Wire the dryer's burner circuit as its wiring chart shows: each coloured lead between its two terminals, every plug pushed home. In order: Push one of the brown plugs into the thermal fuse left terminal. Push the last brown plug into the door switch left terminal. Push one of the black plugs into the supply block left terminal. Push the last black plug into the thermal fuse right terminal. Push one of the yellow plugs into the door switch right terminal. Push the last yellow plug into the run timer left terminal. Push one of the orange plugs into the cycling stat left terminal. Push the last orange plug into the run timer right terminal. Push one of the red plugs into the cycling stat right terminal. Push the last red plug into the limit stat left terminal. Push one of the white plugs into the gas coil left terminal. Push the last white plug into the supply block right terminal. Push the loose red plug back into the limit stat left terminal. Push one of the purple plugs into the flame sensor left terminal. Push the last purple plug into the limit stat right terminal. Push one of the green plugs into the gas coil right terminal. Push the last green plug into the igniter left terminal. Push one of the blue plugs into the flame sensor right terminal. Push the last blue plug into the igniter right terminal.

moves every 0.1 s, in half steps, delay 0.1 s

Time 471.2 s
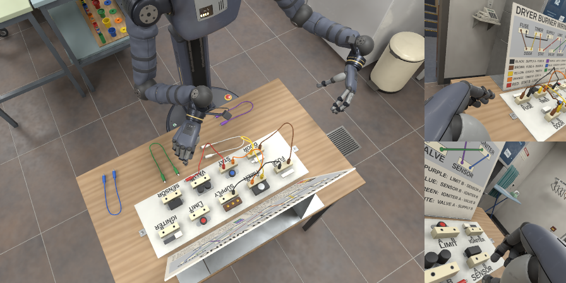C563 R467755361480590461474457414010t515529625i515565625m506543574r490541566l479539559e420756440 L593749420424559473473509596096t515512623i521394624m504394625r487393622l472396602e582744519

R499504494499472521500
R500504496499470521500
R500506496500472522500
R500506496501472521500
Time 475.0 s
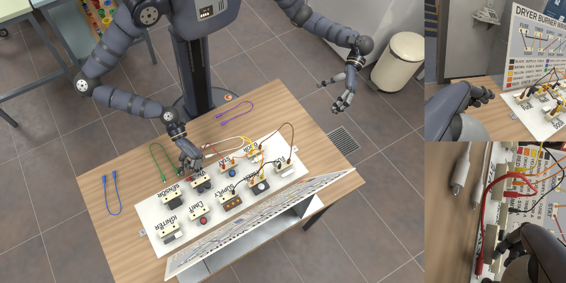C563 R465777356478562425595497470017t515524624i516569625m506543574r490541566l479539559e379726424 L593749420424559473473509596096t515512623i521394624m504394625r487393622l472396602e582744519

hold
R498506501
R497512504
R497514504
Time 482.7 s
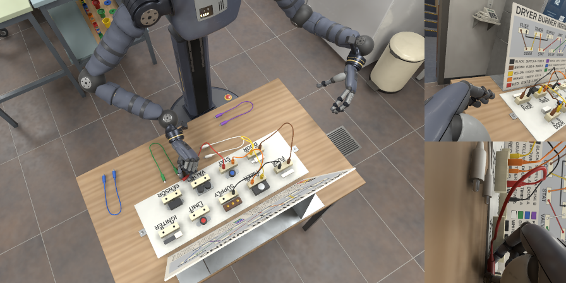C563 R462781356478561424590483460005t514532624i516562626m507544569r491541561l479540555e379732433 L593749420424559473473509596096t515512623i521394624m504394625r487393622l472396602e582744519

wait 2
R500500500t501504500i500495500m500500506r500499505l500499505
Rt501505500
Ri500494500
Rt502502500i501496499l500500501
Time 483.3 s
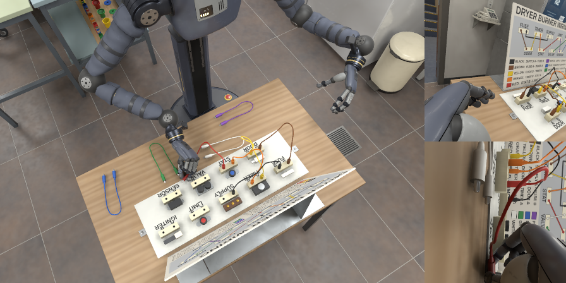C563 R462781356478561424590483460002t514535625i515560626m507544574r491540566l479539560e379732433 L593749420424559473473509596096t515512623i521394624m504394625r487393622l472396602e582744519

Rt501506498i501492497m500500498r499501499l500500498
Rm500500497r500500497l501500497
Rt501504498i501496498m500500497r500500497
Ri500497499m500500497r500500497l501500497
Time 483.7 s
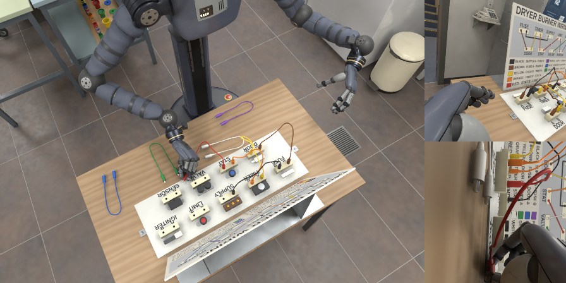C563 R462781356478561424590483460001t514535624i516558625m507544572r490540563l479539557e379732433 L593749420424559473473509596096t515512623i521394624m504394625r487393622l472396602e582744519

Rt501504499m500500497
R500498500m500500497r500501498l500501498
R501490502
R501480502
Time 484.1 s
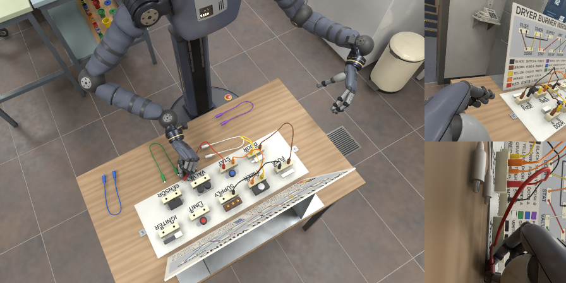C563 R462780356478561424590483460002t514534624i516558625m507544569r490541561l479540555e379731432 L593749420424559473473509596096t515512623i521394624m504394625r487393622l472396602e582744519

R501474502
R499476503
R498484501
hold
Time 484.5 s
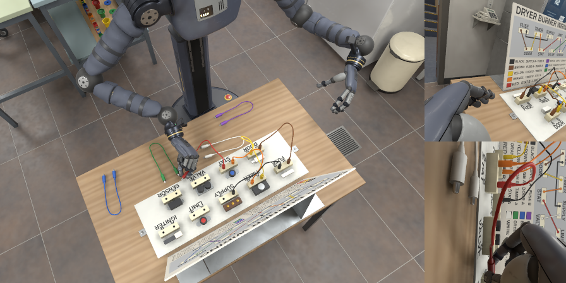C563 R462775357478561424590483460001t514534624i516558625m507544568r490541561l479540555e378729431 L593749420424559473473509596096t515512623i521394624m504394625r487393622l472396602e582744519

hold
hold
R501492497504502494500
R499482494510504489500
R497472490515506484500
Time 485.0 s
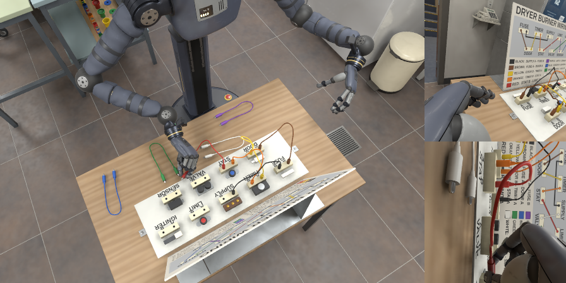C563 R462774356479563425589481459001t514534624i516558625m507544568r490541561l479540555e377728430 L593749420424559473473509596096t515512623i521394624m504394625r487393622l472396602e582744519

R498466487519506480500
R499462483520508477500
R499462483520508477500
R502474481520508477500
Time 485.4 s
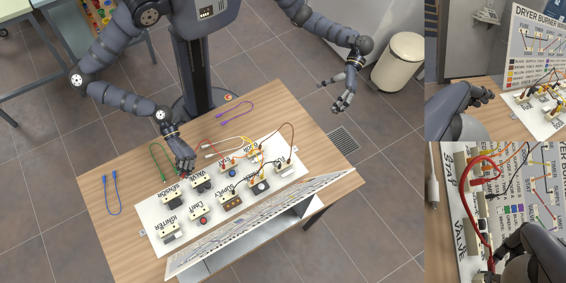C563 R461768353485575435584474451001t514534624i516558625m507544568r490541561l479540555e375721426 L593749420424559473473509596096t515512623i521394624m504394625r487393622l472396602e582744519

R506484480522508476500
R508490476522508476500
R508490476520506477500
R505492478521506479500
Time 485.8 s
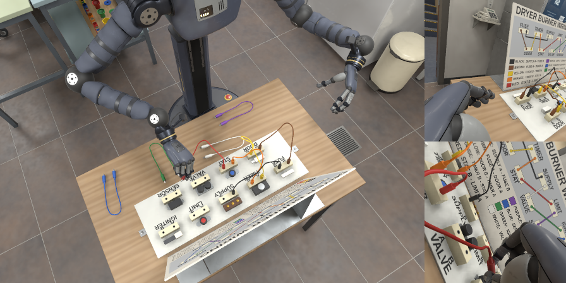C563 R463765349498587450575469442001t514534624i516558625m507544568r490541561l479540555e375718422 L593749420424559473473509596096t515512623i521394624m504394625r487393622l472396602e582744519

R505492478521508479500
R505492478520508477500
R505494478520508477500
R504492476520508477500
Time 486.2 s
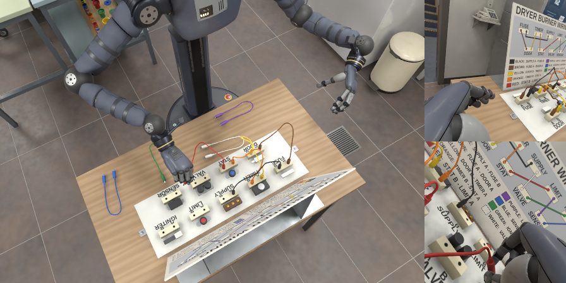C563 R465763345509592462567467434001t514534624i516558625m507544568r490541561l479540555e376716419 L593749420424559473473509596096t515512623i521394624m504394625r487393622l472396602e582744519

R506492475522508476500
R504492476522508476500
R505494478520508477500
R507496477520506477500
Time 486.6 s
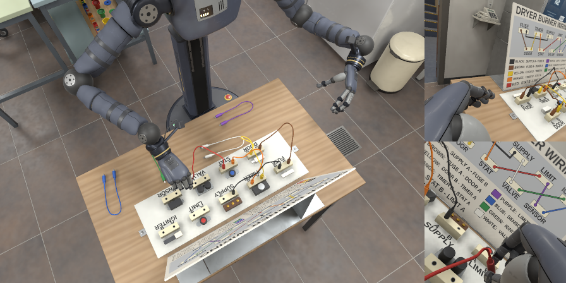C563 R466762340523594476557467425001t514534624i516558625m507544568r490541561l479540555e377714416 L593749420424559473473509596096t515512623i521394624m504394625r487393622l472396602e582744519

R509498473520506477500
R512502470520508477500
R517510472520508477500
R519514471520508477500
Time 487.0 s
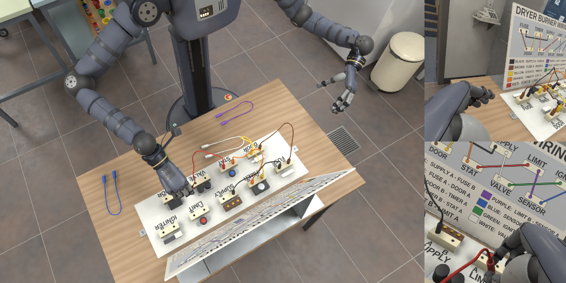C563 R469762335538592489547470417001t514534624i516558625m507544568r490541561l479540555e380715412 L593749420424559473473509596096t515512623i521394624m504394625r487393622l472396602e582744519

R518514469521508479500t500504499
R518514467521508479500
R518514467520508477500
R517514472518508478500
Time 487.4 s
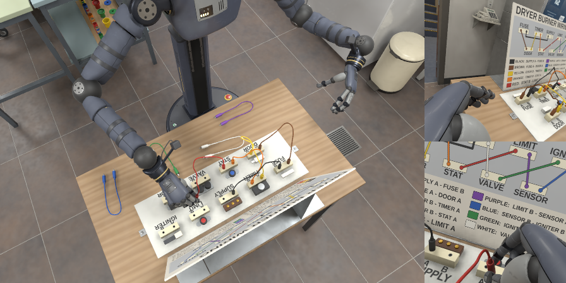C563 R474765328554584501537478410001t514534624i516558625m507544568r490541561l479540555e387719409 L593749420424559473473509596096t515512623i521394624m504394625r487393622l472396602e582744519

R516514477516506481500
R512512483510504489500
R508512489506502495500
R507512492503502496500
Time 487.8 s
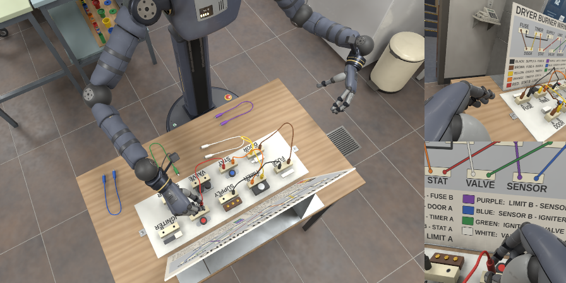C563 R478768324562578507532482407001t514534624i516558625m507544568r490541561l479540555e393723407 L593749420424559473473509596096t515512623i521394624m504394625r487393622l472396602e582744519

R503510492501502497500
R502508495
R503506496502502499500
hold
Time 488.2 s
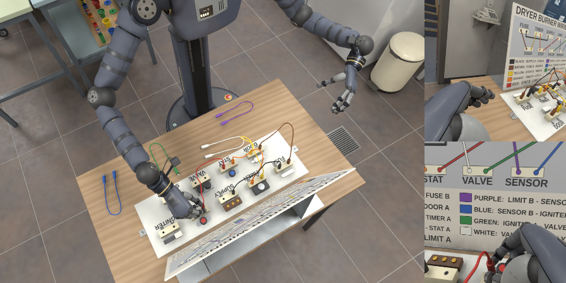C563 R478770323563577507531483407001t514534624i516558625m507544568r490541561l479540555e395725407 L593749420424559473473509596096t515512623i521394624m504394625r487393622l472396602e582744519

hold
hold
hold
hold
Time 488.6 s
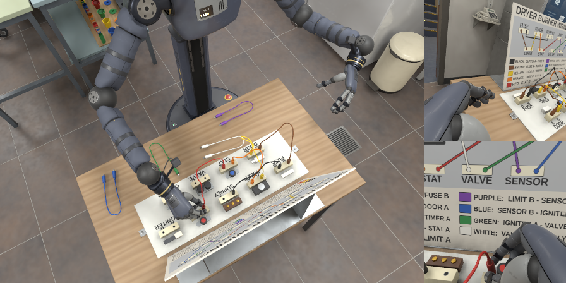C563 R479770323563577507531483406001t514534624i516558625m507544568r490541561l479540555e395725407 L593749420424559473473509596096t515512623i521394624m504394625r487393622l472396602e582744519

R498500501506498495500
R498502501513498489500
R498504501515500489500
R498506501511500490500
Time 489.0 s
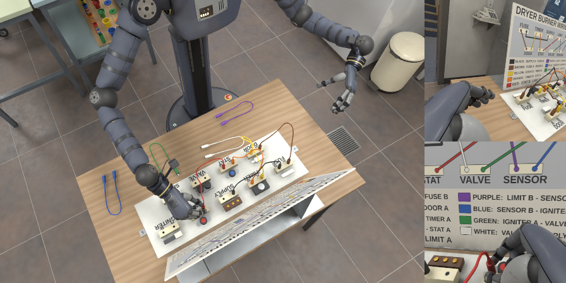C563 R478770323567573513530488406001t514535624i516558625m507544568r490541561l479540555e397726407 L593749420424559473473509596096t515512623i521394624m504394625r487393622l472396602e582744519

hold
hold
hold
R503502501
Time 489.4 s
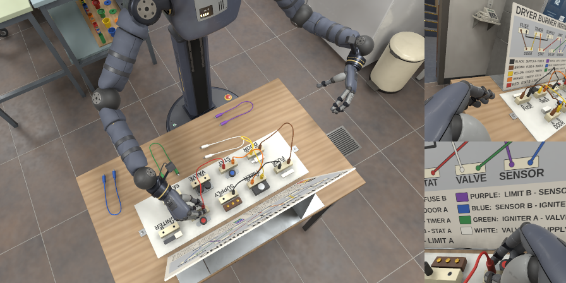C563 R478771324569571514530489405001t514535624i516558625m507544568r490541561l479540555e398727407 L593749420424559473473509596096t515512623i521394624m504394625r487393622l472396602e582744519

R504504503
R503506501
R500506500
R500504500
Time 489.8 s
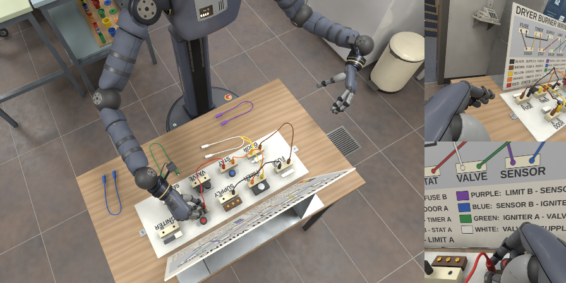C563 R479772324569571514530489405001t514535624i516558625m507544568r490541561l479540555e398728407 L593749420424559473473509596096t515512623i521394624m504394625r487393622l472396602e582744519

hold
hold
hold
hold
hold
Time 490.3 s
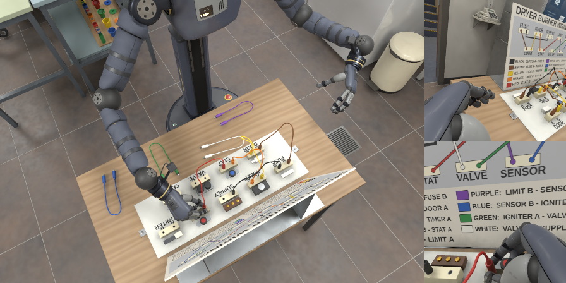C563 R479772324569571514530489405001t514535624i516558625m507544568r490541561l479540555e398728407 L593749420424559473473509596096t515512623i521394624m504394625r487393622l472396602e582744519

hold
R499502498
hold
hold
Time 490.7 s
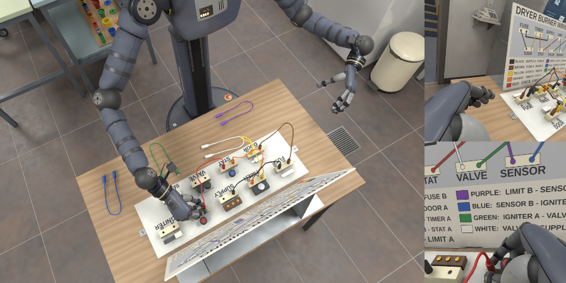C563 R479772324569571514530489405001t514535624i516558625m507544568r490541561l479540555e399728407 L593749420424559473473509596096t515512623i521394624m504394625r487393622l472396602e582744519

R500502500t501506498
R500506500t501507498i501496499m500500499r499501499l500500499
R497508499t501507498i501495499m500500498r499501498
R497508499t500507498i501493498m500500497l500501498
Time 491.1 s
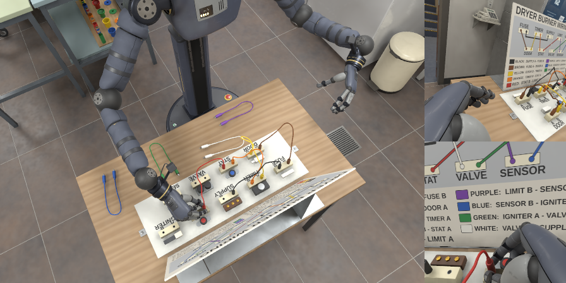C563 R479773324569571514530489405001t515535624i516558625m507544568r490541560l479540554e399728407 L593749420424559473473509596096t515512623i521394624m504394625r487393622l472396602e582744519

R499508498t499508497i501492497m500500497r500501498
R500510500t499510497i501490497r500501498l500501498
R500512500t500512496i502489496m500501498r500501498
R500514500t499513496i502488496m500501498r500501498
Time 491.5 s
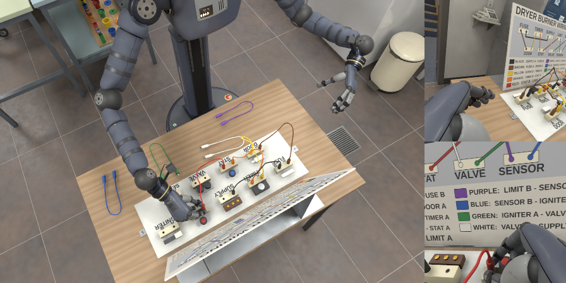C563 R478773323569571514530489405000t516536624i516558625m507544565r490543558l478542552e399729408 L593749420424559473473509596096t515512623i521394624m504394625r487393622l472396602e582744519

Rt499514495i502486495l500500499
R500510500503500501500i502487495
hold
hold
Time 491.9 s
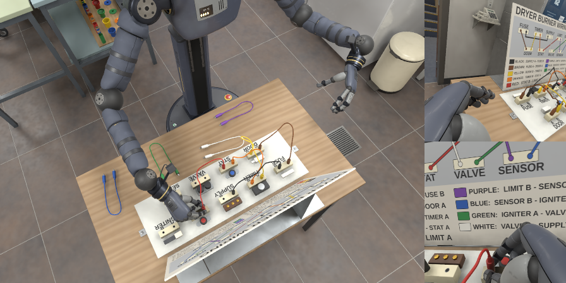C563 R478774323569570514530490405000t516536624i516557625m507545563r490543556l478542551e400729408 L593749420424559473473509596096t515512623i521394624m504394625r487393622l472396602e582744519

R501506502
R503502501
Re496494497
hold
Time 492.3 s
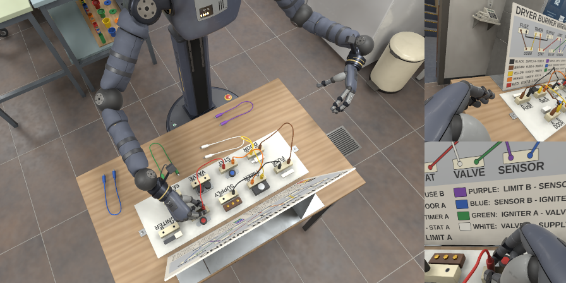C563 R478774323569571515530490405000t516536624i516557625m507545563r490543556l478542551e399728407 L593749420424559473473509596096t515512623i521394624m504394625r487393622l472396602e582744519

hold
Rt499510497i502490497
Rt500503499i501496499
Rt500499500i500501500
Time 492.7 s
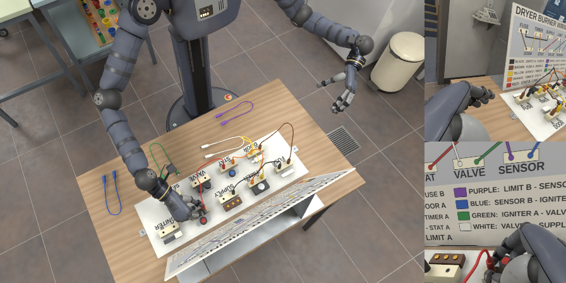C563 R478774323569571515530490405000t516536624i517558625m507545563r490543556l478542551e399728407 L593749420424559473473509596096t515512623i521394624m504394625r487393622l472396602e582744519

Rt500498500i499502500
Rt500497500i499503500
hold
Rt500498500i500502500
